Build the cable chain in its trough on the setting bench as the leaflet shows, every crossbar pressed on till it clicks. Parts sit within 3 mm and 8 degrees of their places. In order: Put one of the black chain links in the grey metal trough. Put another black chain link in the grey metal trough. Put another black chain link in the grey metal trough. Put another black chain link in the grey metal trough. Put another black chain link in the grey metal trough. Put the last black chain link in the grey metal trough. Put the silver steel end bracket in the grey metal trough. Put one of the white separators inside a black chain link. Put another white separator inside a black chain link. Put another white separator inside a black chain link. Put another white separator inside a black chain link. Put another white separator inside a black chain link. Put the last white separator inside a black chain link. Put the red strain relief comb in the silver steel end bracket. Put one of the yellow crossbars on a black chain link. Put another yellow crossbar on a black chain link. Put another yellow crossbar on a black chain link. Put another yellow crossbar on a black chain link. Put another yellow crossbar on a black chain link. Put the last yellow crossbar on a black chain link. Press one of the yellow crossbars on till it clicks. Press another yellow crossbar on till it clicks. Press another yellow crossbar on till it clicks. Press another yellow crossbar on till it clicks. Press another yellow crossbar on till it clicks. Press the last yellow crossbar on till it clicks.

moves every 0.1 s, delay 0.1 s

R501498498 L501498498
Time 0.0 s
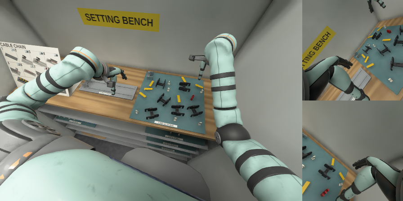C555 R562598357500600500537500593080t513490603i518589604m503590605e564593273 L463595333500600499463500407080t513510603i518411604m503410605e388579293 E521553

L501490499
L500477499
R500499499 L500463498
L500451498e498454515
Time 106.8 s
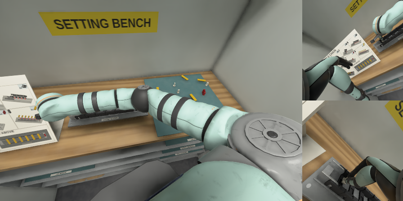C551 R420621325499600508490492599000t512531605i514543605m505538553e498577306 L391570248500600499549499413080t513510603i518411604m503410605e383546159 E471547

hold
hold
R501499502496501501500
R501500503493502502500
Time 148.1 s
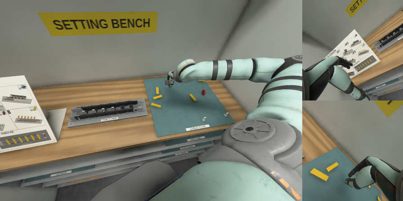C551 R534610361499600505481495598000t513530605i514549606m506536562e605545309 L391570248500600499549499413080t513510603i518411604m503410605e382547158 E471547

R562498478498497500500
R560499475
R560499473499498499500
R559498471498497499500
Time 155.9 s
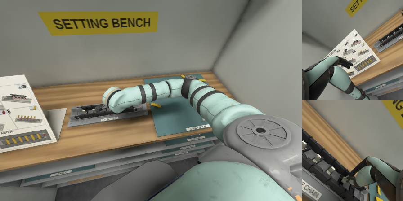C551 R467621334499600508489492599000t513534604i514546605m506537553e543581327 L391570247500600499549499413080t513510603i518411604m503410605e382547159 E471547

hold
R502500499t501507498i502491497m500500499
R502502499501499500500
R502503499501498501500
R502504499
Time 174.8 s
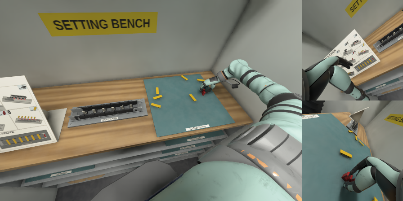C551 R589630368500600500401500514014t513520605i513558606m506537563e612571297 L391570248500600499549499413080t513510603i518411604m503410605e382547159 E471547

hold
hold
Rt500504500i500496500
Rt500506500i500494500
Rt500506500i500494500
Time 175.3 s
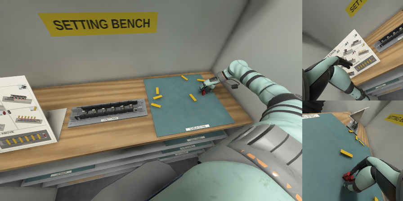C551 R589630368500600500401500514012t513522605i513556606m506537563e612571297 L391570248500600499549499413080t513510603i518411604m503410605e382547159 E471547

Rt500505500i501493500
Rt500505500i501494500
Rt500505500i501493500
Rt500502499i500496499
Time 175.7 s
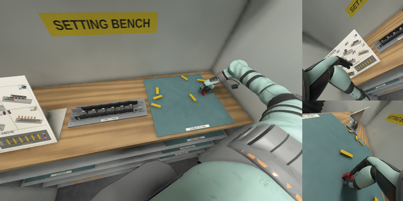C551 R589629368500600500401500514003t513528605i513549607m505537563e612571297 L391570248500600499549499413080t513510603i518411604m503410605e382547159 E471547

Rt500506498i501493497m500500498
R500497499t501509497i502491496m500500497
R500487499
R500474499t501510497i501491497m500500497
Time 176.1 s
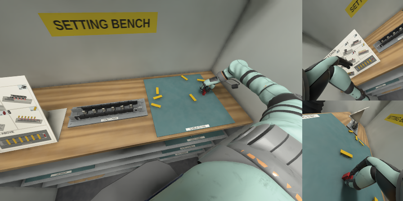C551 R589629368500600500401500514002t513528605i514548606m506537560e612571297 L391570248500600499549499413080t513510603i518411604m503410605e382547159 E471547

R498459499500499500500t501510497
R493451497500498500500m500500497e506478498
R473463490500497501500
R452479484500496501500
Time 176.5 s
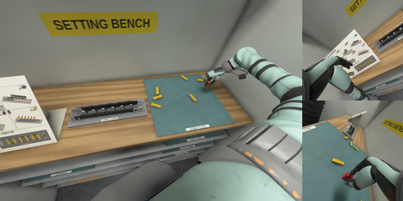C551 R584610367500600500401500511002t513528604i513548606m506537557e615561295 L391570248500600499549499413080t513510603i518411604m503410605e382547159 E471547

R442490482500495501500m500500498
R439497481500495501500
R438499481499495501500
R438498481500495502500m500500498
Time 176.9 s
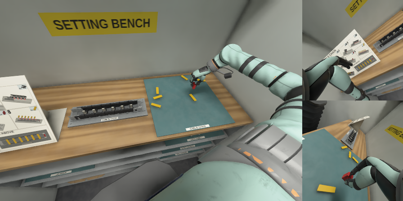C551 R557608359501600500400501504002t513528604i513548606m506537555e614560297 L391570248500600499549499413080t513510603i518411604m503410605e382547159 E471547

R438498481500495502500
R438499480500495502500
R438499480500494502500
R438498481500494501500
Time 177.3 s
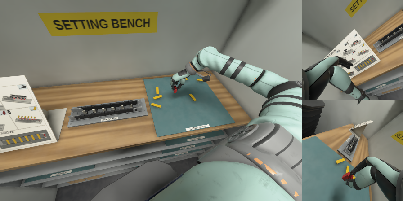C551 R530609351500600500400500496002t513528604i513548606m506537554e607565306 L391570248500600499549499413080t513510603i518411604m503410605e382547159 E471547

R437498481500495501500
R437498481500495502500
R437499481501495502500
R441503481501496502500
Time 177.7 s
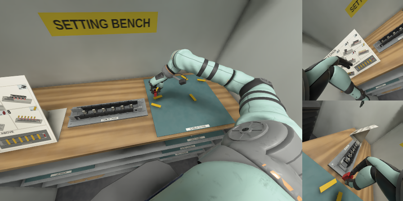C551 R503609343499600500401499488002t513528604i513548606m506537554e591573317 L391570248500600499549499413080t513510603i518411604m503410605e382547159 E471547

R458518486500497501500
R476533492500497501500
R490532496
R498524498e495520493
